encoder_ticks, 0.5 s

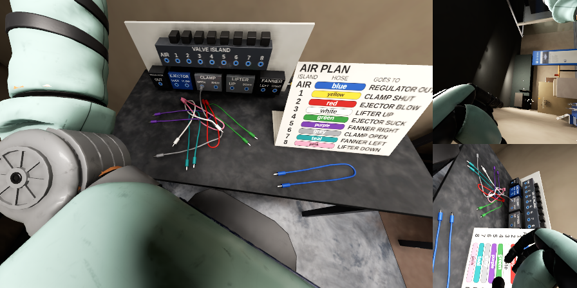R joints 19 144 -16 131 -12 36 78, 363 -272 292, 34 -8 -94, 25 97 0, 13, tips 14 22 90, 14 58 91, 5 36 62. L joints 119 59 -84 87 11 22 59, 541 -35 550, 61 -68 -41, 31 68 -66, 60, tips 13 11 103, 13 -88 104, 5 -37 62. Torso joints 275. Base. Head 30 56. Camera 100 35 536, 41 28 -87, 50 -87 -5
2260,3683,1871,3541,1915,2453,2938,13,14,22,90,14,58,91,5,36,62,3398,2718,1088,3040,2177,2295,2715,60,13,11,103,13,-88,104,5,-37,62,275,0,0,2048,2388,2685

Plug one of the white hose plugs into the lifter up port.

2265,3686,1869,3541,1915,2457,2938,13,14,22,90,14,58,91,6,36,62,3306,2780,1073,3084,1671,2867,2527,60,13,10,103,14,-89,104,5,-37,62,273,0,0,2048,2388,2685
